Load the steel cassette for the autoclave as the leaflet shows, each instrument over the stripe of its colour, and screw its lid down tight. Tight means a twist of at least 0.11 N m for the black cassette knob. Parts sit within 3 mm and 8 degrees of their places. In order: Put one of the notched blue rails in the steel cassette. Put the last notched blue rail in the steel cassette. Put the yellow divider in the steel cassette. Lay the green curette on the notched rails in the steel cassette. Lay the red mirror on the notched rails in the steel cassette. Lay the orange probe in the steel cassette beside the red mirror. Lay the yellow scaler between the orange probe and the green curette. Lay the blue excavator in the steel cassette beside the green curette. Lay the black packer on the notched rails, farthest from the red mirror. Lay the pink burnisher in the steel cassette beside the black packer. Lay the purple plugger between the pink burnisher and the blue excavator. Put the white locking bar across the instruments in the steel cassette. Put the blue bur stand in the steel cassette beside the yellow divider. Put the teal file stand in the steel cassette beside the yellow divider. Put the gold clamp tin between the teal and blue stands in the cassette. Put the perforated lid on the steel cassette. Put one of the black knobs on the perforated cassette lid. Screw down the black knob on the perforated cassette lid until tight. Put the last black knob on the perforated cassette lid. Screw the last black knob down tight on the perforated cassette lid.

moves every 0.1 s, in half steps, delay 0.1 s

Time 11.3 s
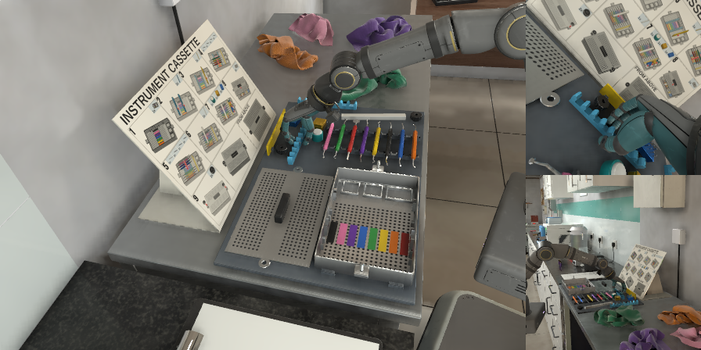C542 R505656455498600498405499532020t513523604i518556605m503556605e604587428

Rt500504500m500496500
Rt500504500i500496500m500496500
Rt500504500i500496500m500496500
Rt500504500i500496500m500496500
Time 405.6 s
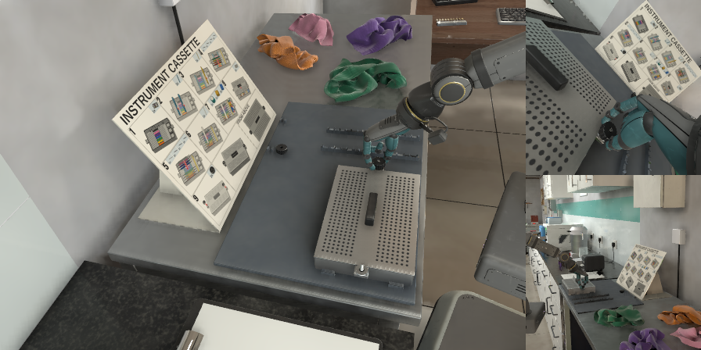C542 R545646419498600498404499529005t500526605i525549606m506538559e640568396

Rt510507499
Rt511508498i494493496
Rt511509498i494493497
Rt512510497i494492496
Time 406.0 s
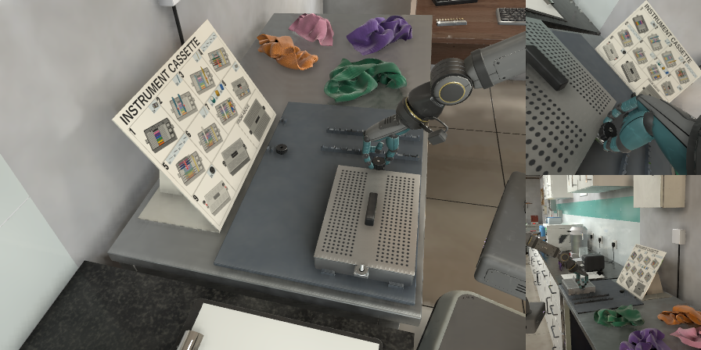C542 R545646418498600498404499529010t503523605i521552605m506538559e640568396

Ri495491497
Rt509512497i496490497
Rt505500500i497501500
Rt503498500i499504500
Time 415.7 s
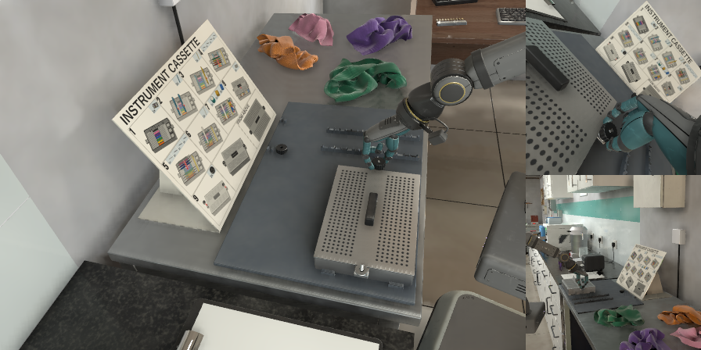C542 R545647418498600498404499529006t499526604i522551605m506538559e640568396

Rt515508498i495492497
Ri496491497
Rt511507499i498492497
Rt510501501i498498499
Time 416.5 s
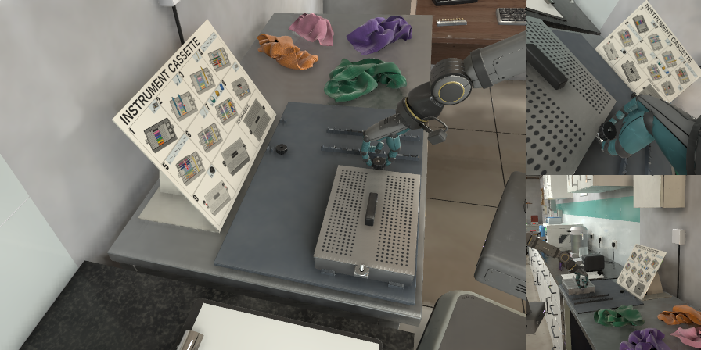C542 R545647419498600498404499529016t509519604i513557605m506538559e640568396

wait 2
Rt500501500
Ri500502500m500500502
hold
Rt500499500i500503500m500499503
hold
Ri500502500
R500502503
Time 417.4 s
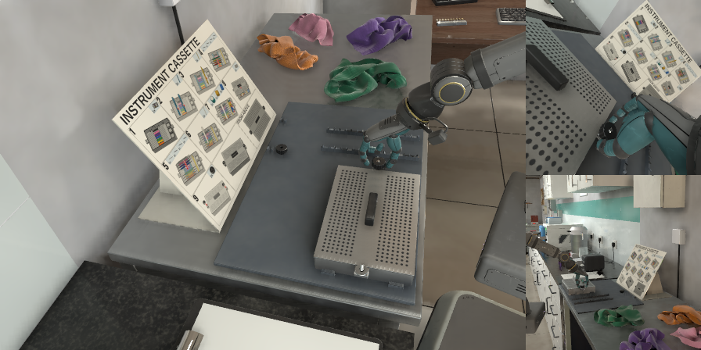C542 R545647418499600498404499529021t513516604i513562605m506537562e640568396

hold
R501502502
R500502500
hold
hold
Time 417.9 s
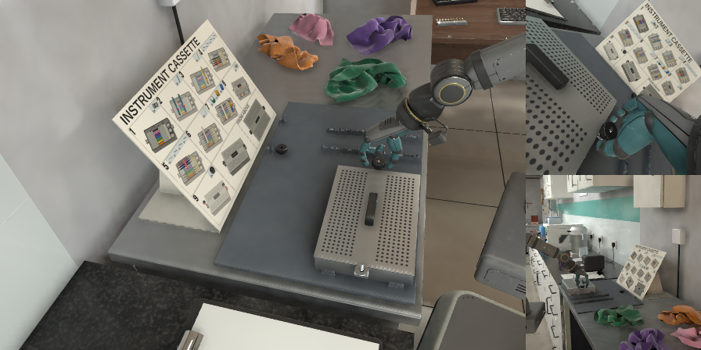C542 R545647418499600498404499529021t512516604i513563605m506537562e640568396

hold
R500502503
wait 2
R498502501
hold
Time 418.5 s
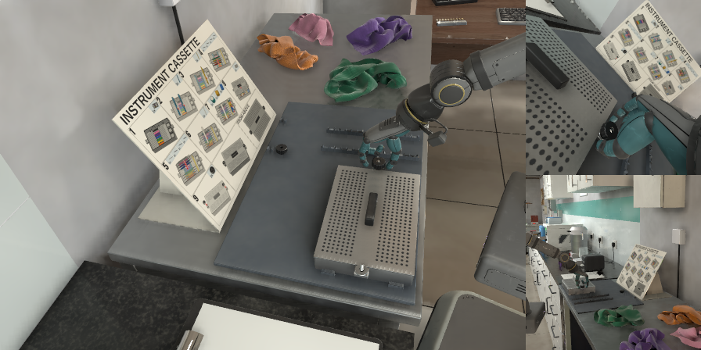C542 R545647419499600498404499529021t512516604i513563605m506537562e640568396

R501502502
hold
hold
hold
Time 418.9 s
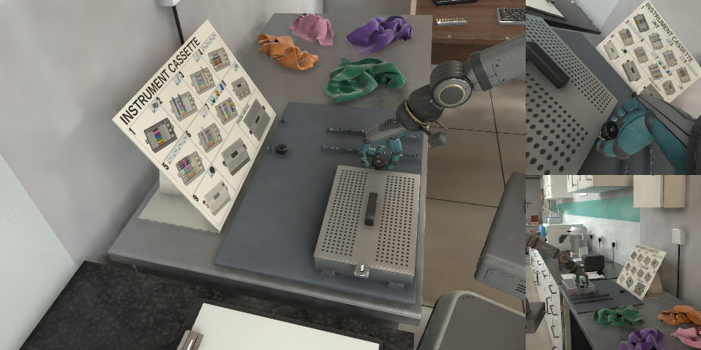C542 R545648419498600498404499529021t512516604i513563605m506537562e640568396

R498498501
R498496501
R498494501
hold
R500494503
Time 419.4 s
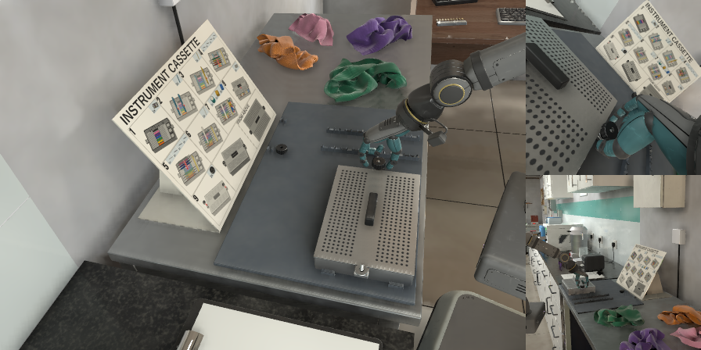C542 R545647418499600498404499529021t512516604i513563605m506537562e640568396

hold
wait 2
Rt500502500i500498500
Rt500505500i500496500
Ri500496500
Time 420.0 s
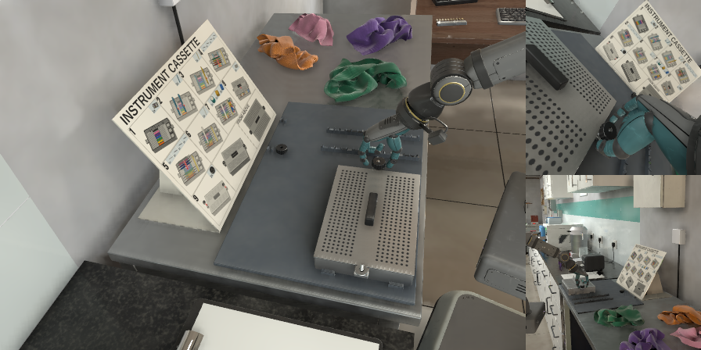C542 R545647419499600498404499529021t513516604i513563605m506537562e640568396

Rt500504500i500496500
Rt500498500i500496500
Rt500498500i500496500
Ri500496500
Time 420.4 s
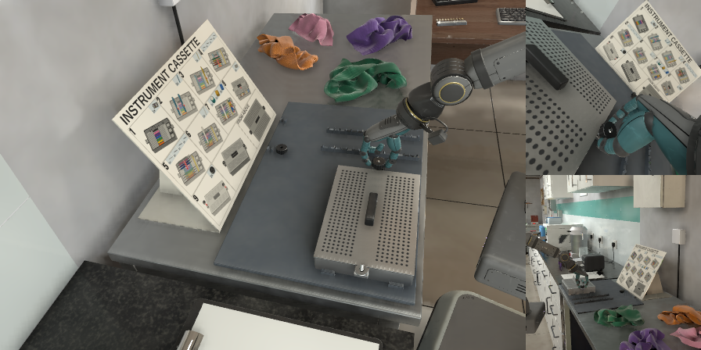C542 R545647419499600498404499529016t512519604i513558605m506537562e640568396

Ri500495500
Rt500501500i500499500
Rt501506499i501495498m500500499
Rt501507499i501494498m500500497
Rt501505499i501495498
Rt500505499i500495499m500500497
Rm500500497
Rt500506499
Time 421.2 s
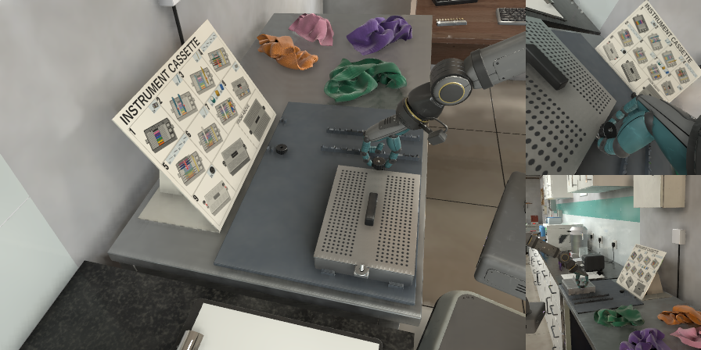C542 R545647419499600498404499529014t513519604i513555605m506537559e640568396

Ri501494499m500500497
Rt501506499
Rm500500498
hold
Rt501507499i501493498m500501499
Rm500501499
Rt501508499i501492498
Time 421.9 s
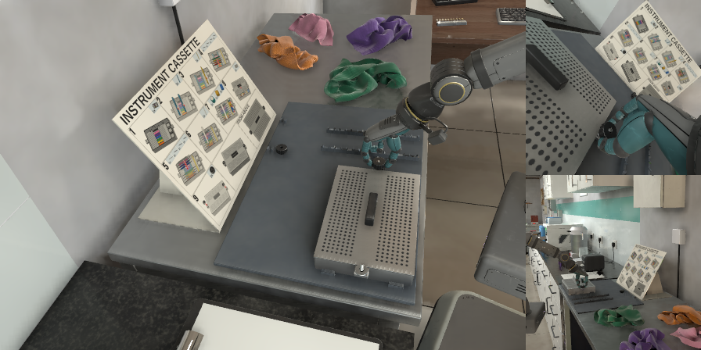C542 R545647419499600498404499529014t512520604i513554605m506538554e640568396

Rm500500499
hold
Rm500500499
Rt501509498
Ri501491497
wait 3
Rt501510498i501490498
hold
Ri501490497
hold
Rt501511498i501489497
hold
Ri502489497
hold
Rt502512497
Ri502488496
Rt502517495i502483494
Rt502518495i503482494
R501498502500502500500i503482493
R500498503500508500500
R498500501500514500500
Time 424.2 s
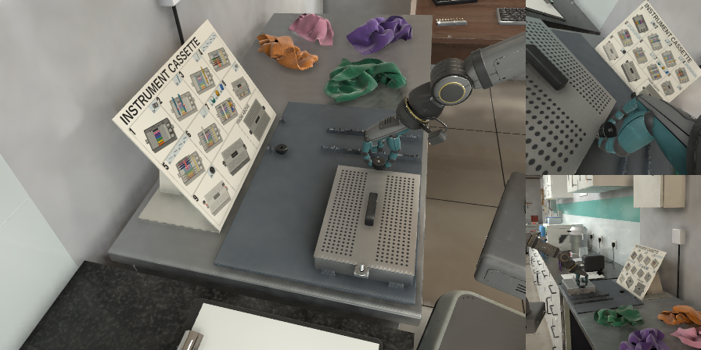C542 R545647419498600498404499530013t512521604i514554605m506538553e640568396

R498500501500516500500
R501498502500518500500
R501498502500518500500
R501498502500518500500t505519495
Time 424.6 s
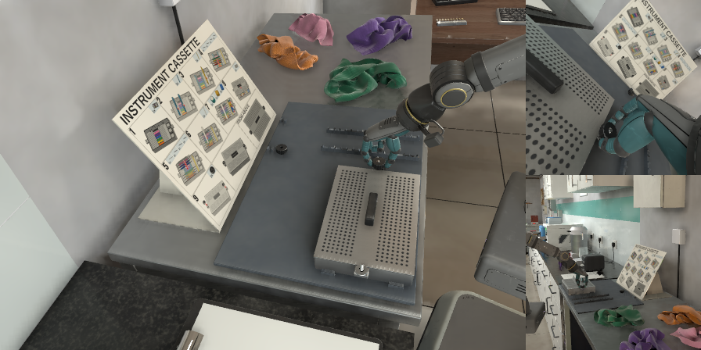C542 R545647419498600498408499538013t510520604i514554605m506538553e640568395

R500498503500518500500
R501498502500518500500
R501498502500518500500
R503498503500516500500
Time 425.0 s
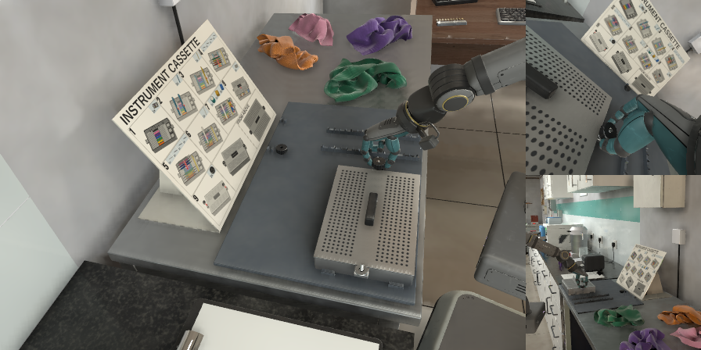C542 R545647419498600498412499548013t509521604i514554605m506538553e640568393

R503498503500514500500t508519495
R503498503500510500500
R503498503500508500500
R501500502500498500500t510519495
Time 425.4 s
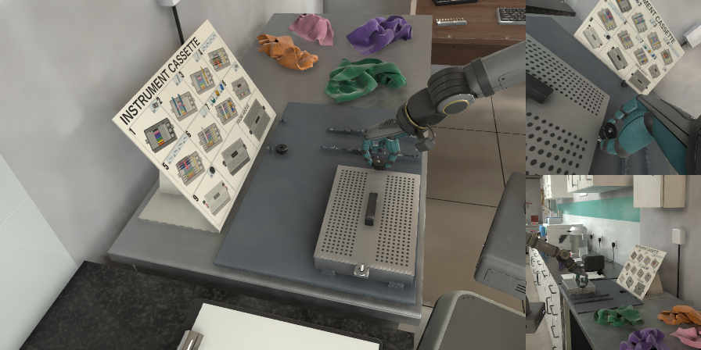C542 R545647419498600498416499554013t508521604i515554605m506538553e639568393

hold
hold
hold
hold
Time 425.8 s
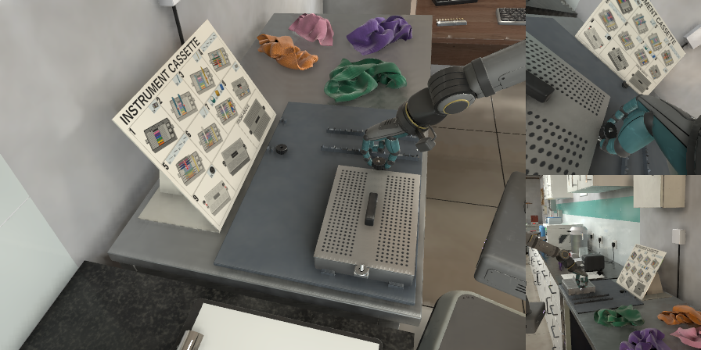C542 R545647418498600498415499552013t509521604i515554605m506538553e639568393

Rt507512498i500489497
Rt501502500i500498500
Rt500499500i500501500
Rt500498500i500501500
Rt501498500i500502500
Rt501497500i500502500
Rt502495500i500506500m500499503
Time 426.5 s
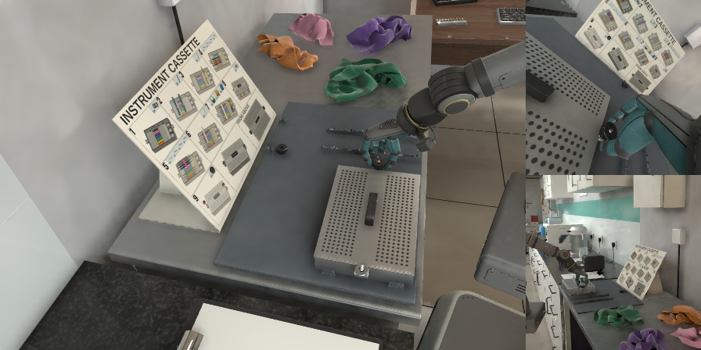C542 R545647418498600498415499552016t508518604i515557606m506538553e639568393

Rt503497500i499506499m500499506
Rm500499506
Rt502500500i498502500m499500505
R498496501t502500500m499500504
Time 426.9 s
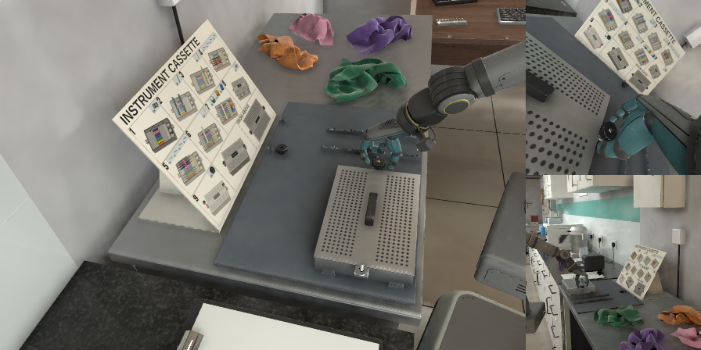C542 R545647419498600498415499553022t511515604i514562605m506537558e639568393

R498490501
R498482501
R500472503
R500472503
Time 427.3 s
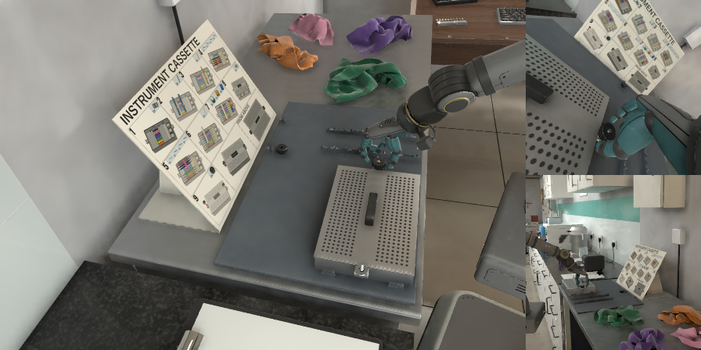C542 R545645418498600498415499553022t513515604i513563606m505536562e640568393

R500480503
hold
R498496501
hold
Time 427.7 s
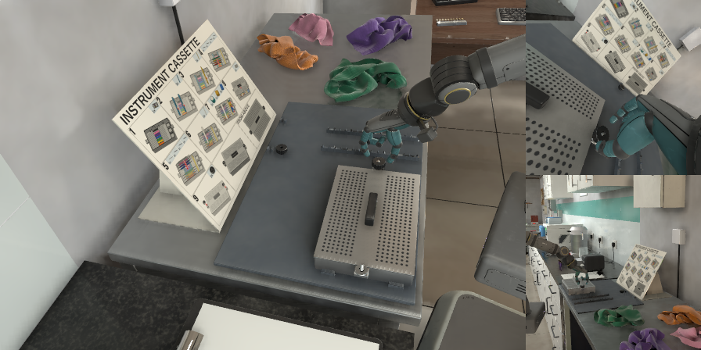C542 R545642419498600498415499553022t513515604i513564606m505536562e641569392

hold
R485492513
R465484524
R445486537
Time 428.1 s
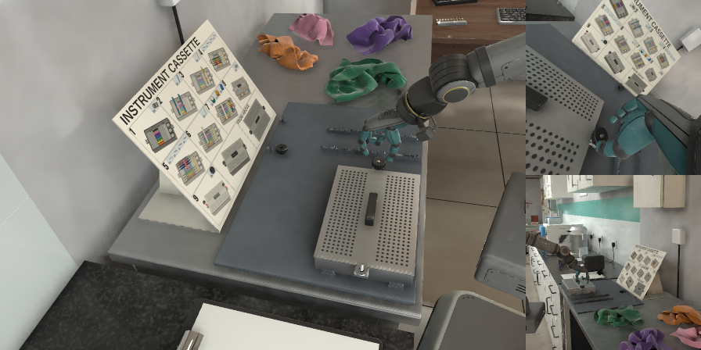C542 R544641419498600498415499553022t513515604i513564606m505536562e641569392

R431494546
R425500548
R424502549
R422502548
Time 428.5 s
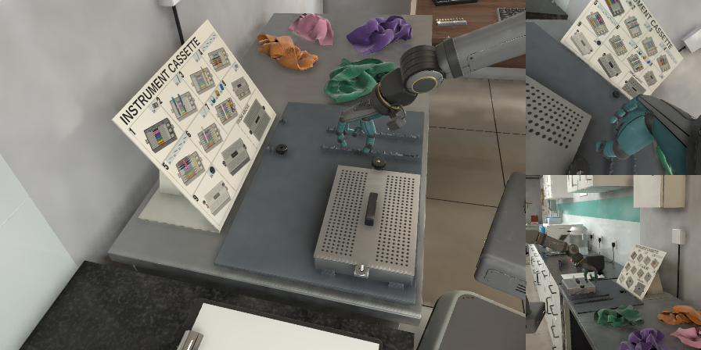C542 R532640426498600498415500552022t513515604i513564606m505536562e631569398

R422500548
R422500548
R424498549
R424498549
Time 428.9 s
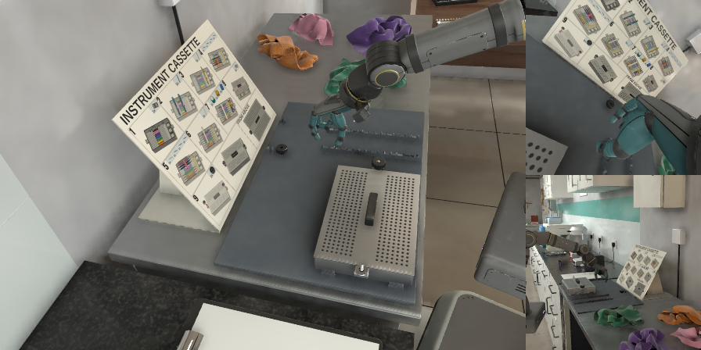C542 R519640434499600498415500553022t513515604i513564606m505536562e618571406

R421498549
R420498547
R421500546
R427510544
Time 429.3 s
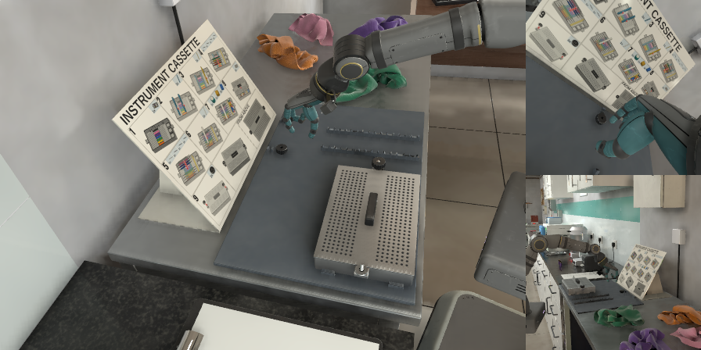C542 R505639442499600498415500553022t513515604i513564606m505536562e606578412

R437526540
R458540528
R476548515500502500500
R491546505
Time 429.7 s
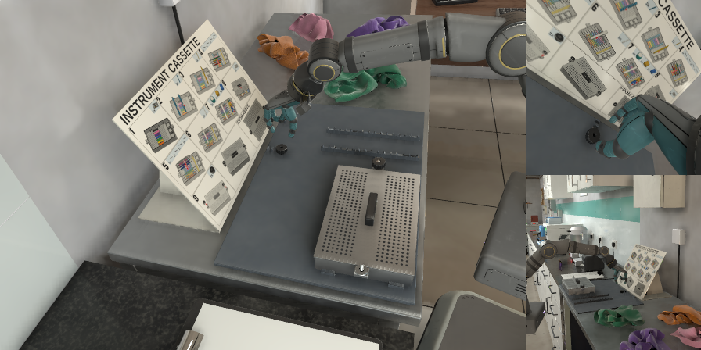C542 R496644448499600498415500553022t513515604i513564606m505536562e595587417

R498540501
R501526502
hold
hold
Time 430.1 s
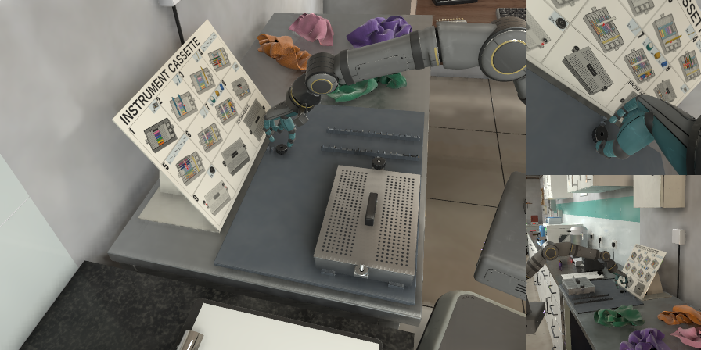C542 R495650448499600498415500553022t513515604i513564606m505536562e593589418

hold
hold
R501500502501506502500
R501502502501520502500
R501504502500532500500
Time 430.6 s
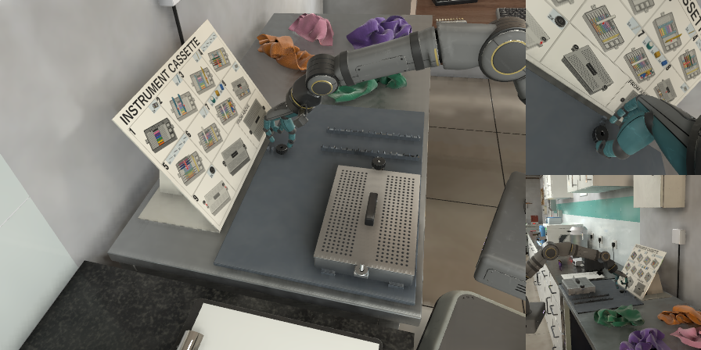C542 R495651449498600499416499555022t513515604i513564606m505536562e593589417

R500506503500538500500
R500508503500540500500
R498508501500540500500
R498506501500542500500
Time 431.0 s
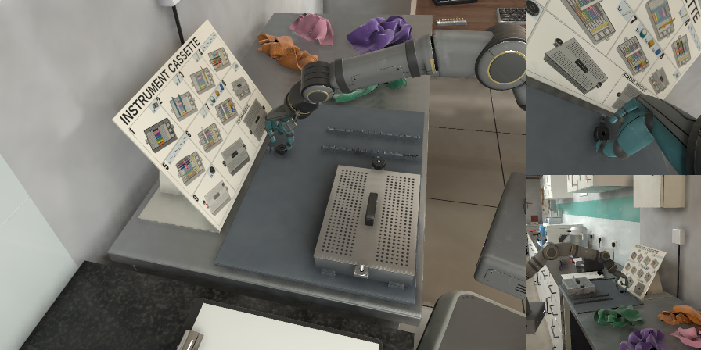C542 R495652449498600499430500572022t513515604i513564606m505536562e590590413

R498506501501542502500
R500508503503534500500
R501510502
R501510502500508500500
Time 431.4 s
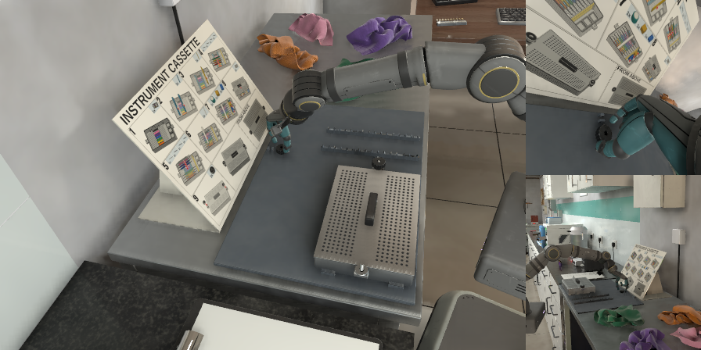C542 R495653449498600500448499585022t513515604i513564606m505536562e587593410

R501510502
R500512500
R500512500
R500510500
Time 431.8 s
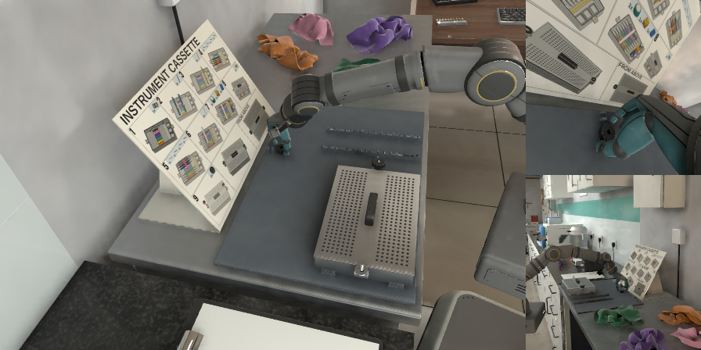C542 R495655449497600500450499586022t513515604i513564606m505536562e586594409

hold
R501502502
hold
hold
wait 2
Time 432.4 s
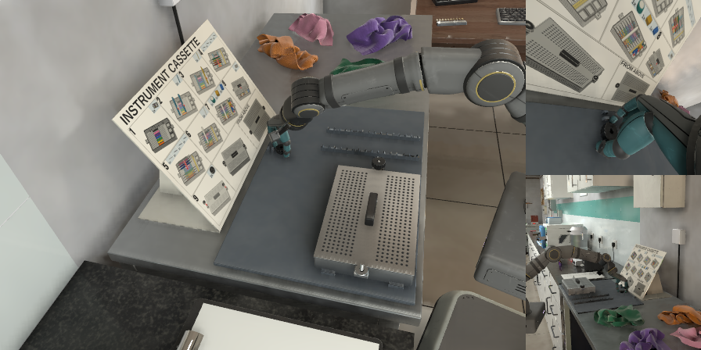C542 R495656449497600500449499586022t513515604i513564606m505536562e585595409

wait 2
Rt500505500i500494500
hold
Ri500494500
Rt500504500i500494500
Rt500504500i500494500
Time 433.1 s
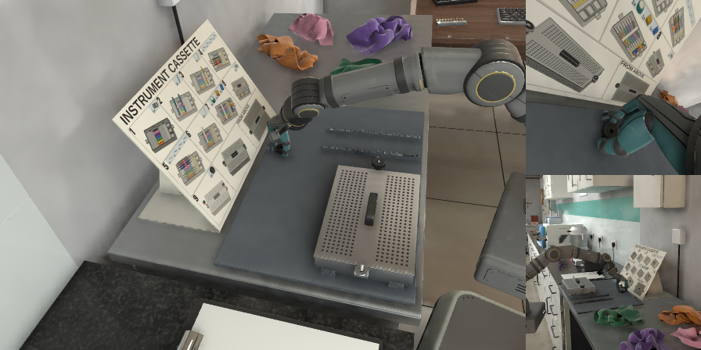C542 R495656449497600500449499586015t513519604i513558606m505536562e585595409

Ri500498499
Ri500495498
Rt500507498i501491497m500500498
Rt501509498i502489498m500500497
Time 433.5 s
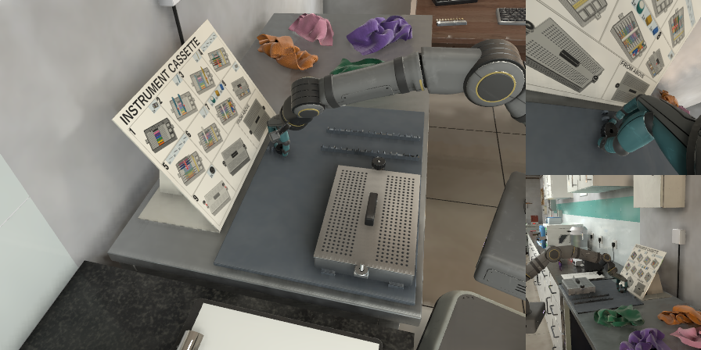C542 R495656449497600500449499586013t513520605i513556605m505537562e585595409

hold
Rm500500497
Rt501510498i501491497
R503496500m500500497
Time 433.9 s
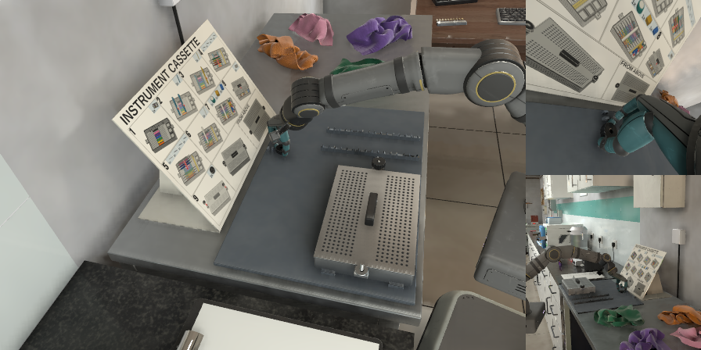C542 R495656449497600500449499586013t513520604i514554606m505537558e585595409

R503488500
R503478500
R501468502500498500500m500500498
R501460502500496500500
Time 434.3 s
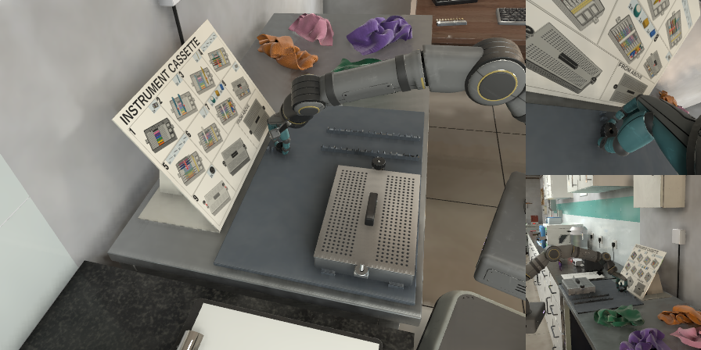C542 R495654449497600500449499586013t513520605i513554605m505537556e586594409

R501452502500494500500
R503446497500492500500m500501498
R507442486500488500500
R511442472500484500500
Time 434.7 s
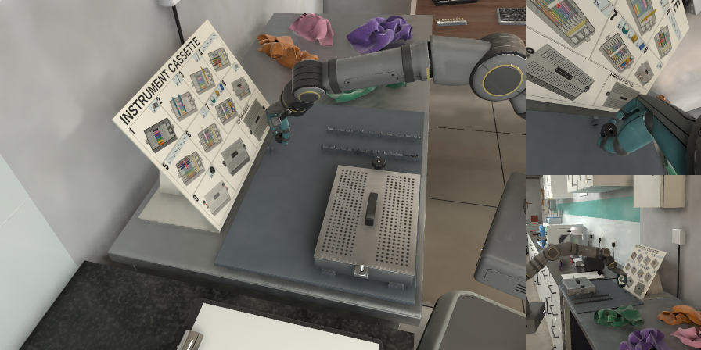C542 R495647448497600500446499584013t513520605i513554605m505537554e587592409

R517454452500482500500
R522470434499480498500
R527486424499480498500
R529494420500482500500
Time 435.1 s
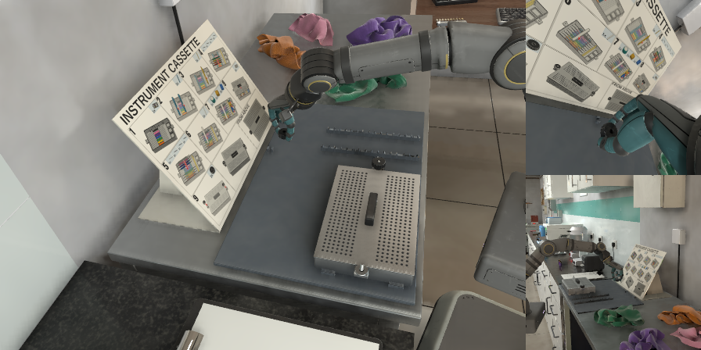C542 R498639440498600499437499578013t513520605i513554605m505538553e593586407

R529498417500484500500
R529498417500484500500
R531498416499484498500
R532496417499486498500
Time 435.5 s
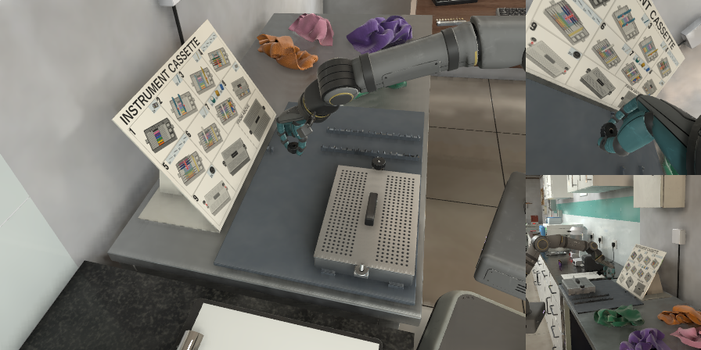C542 R503639425497600499430499571013t513520605i513554605m505538553e600580403

R532498417499486498500
R532498417499486498500
R532500417500486500500
R531500419500486500500
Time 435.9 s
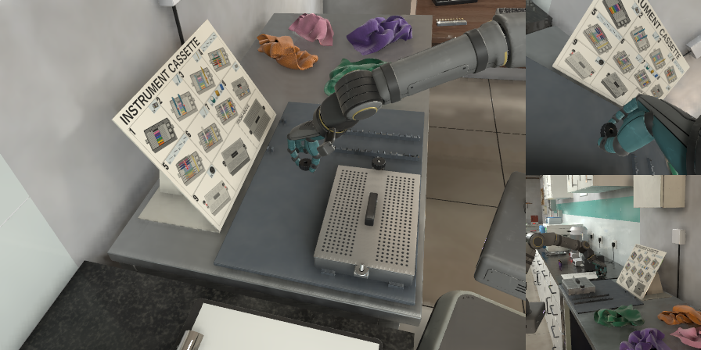C542 R508639411498600499424499565013t513520605i513554605m505538553e606576399

R531500419500488500500
R528498419499488498500
R528496419499486498500
R529496420499486498500
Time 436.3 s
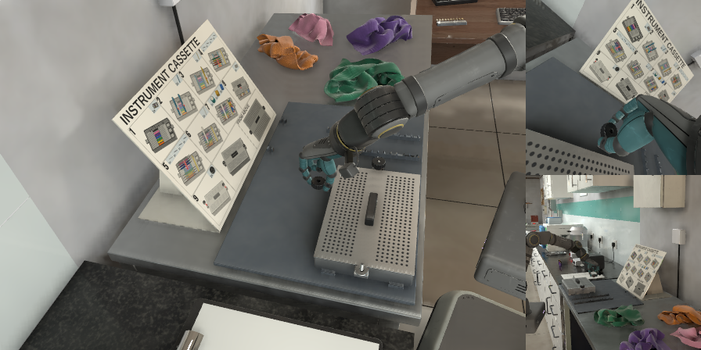C542 R513639397498600499419499559013t513521605i513554605m505538553e611574396

R529498420500486500500
R529500417500486500500
R529500417500486500500
R530500414499486498500
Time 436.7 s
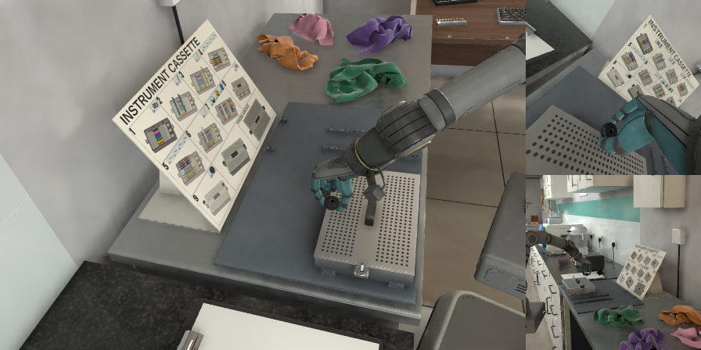C542 R518639383498600499415499552013t513521605i513554605m505538553e614572394

R530498414499484498500
R529500417499484498500
R529500417500482500500
R528502421500480500500
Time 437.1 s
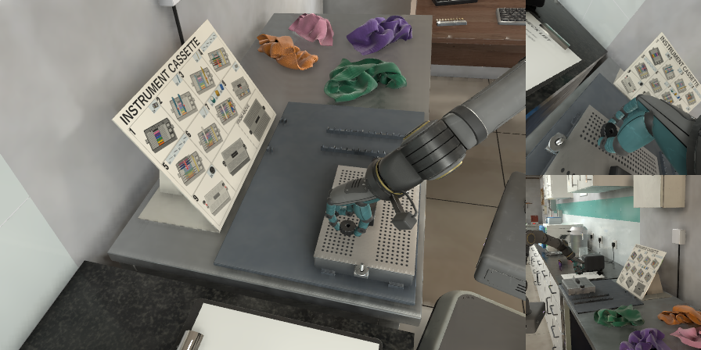C542 R523639368499600499410499544013t513521605i513554605m505538553e616572391

R524508432498476501500
R519514445497474500500
R511512467499480498500
hold
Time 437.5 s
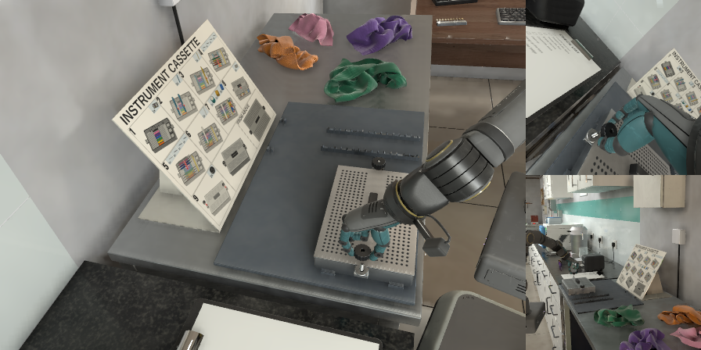C542 R526640356498600498405499531013t513521605i513554605m505538553e617572390

R503502497500496500500
hold
hold
R500498503
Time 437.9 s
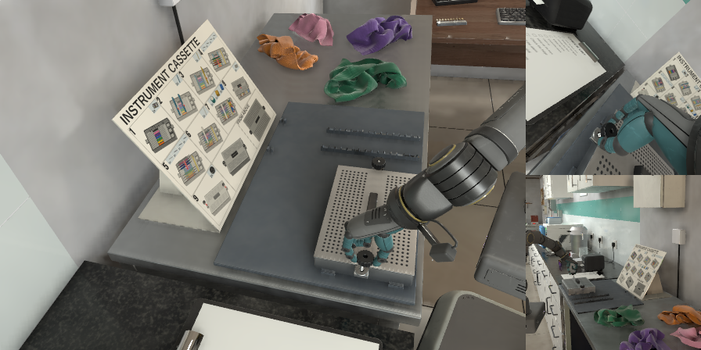C542 R527641355499600498404499529013t513521605i513554605m505538553e617572390

hold
hold
R498498504
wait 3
Rt502510497i501492498
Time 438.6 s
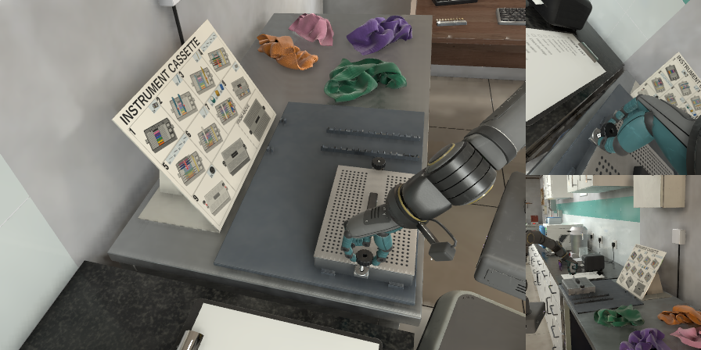C542 R527641355499600498404499529013t513521605i513554605m505538553e617572390

R500502503
R498504504
R497506503
R497506503
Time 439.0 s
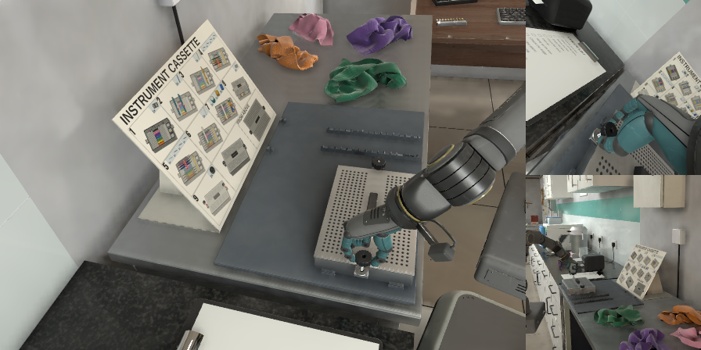C542 R526641355499600498404499529013t514521604i513555605m505538553e617572390

hold
hold
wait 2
R501500504t500509498
R500500506
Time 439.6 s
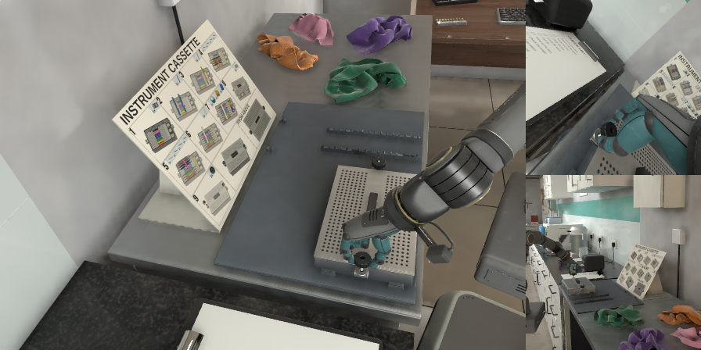C542 R526642355499600498404499529012t514521604i513555605m505538553e616572390

R500502506
hold
R501502504
R501502504
